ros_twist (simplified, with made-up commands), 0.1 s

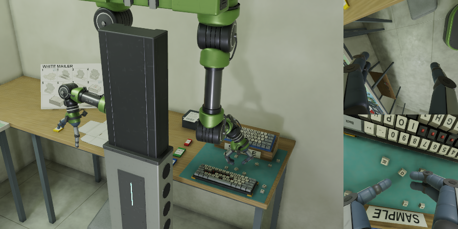R 395 -248 839, -1 1 -100, -34 94 1, 34, tips 0 -26 129, 12 25 131, -12 25 131. L 46 524 976, -4 36 -93, -27 -90 -33, 126, tips 0 75 145, 12 -74 147, -12 -74 147. Base. Camera -1126 -686 1933, 78 42 -47, 47 -88 0

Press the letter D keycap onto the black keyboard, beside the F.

right_twist: {linear: {x: 0.000, y: 0.003, z: -0.066}, angular: {x: 0.00, y: 0.00, z: 0.00}}
right_gripper: {position: 0.032}
right_thumb: {thumb_x: 0.000, thumb_y: 0.023, thumb_z: -0.009}
right_index: {index_x: 0.000, index_y: -0.021, index_z: -0.004}
right_middle: {middle_x: 0.000, middle_y: -0.021, middle_z: -0.004}
left_twist: {linear: {x: 0.000, y: 0.000, z: 0.000}, angular: {x: 0.00, y: 0.00, z: 0.00}}
left_gripper: {position: 0.126}
left_thumb: {thumb_x: 0.000, thumb_y: 0.000, thumb_z: 0.000}
left_index: {index_x: 0.000, index_y: 0.000, index_z: 0.000}
left_middle: {middle_x: 0.000, middle_y: 0.000, middle_z: 0.000}
cmd_vel: {linear: {x: 0.000, y: 0.000}, angular: {z: 0.00}}
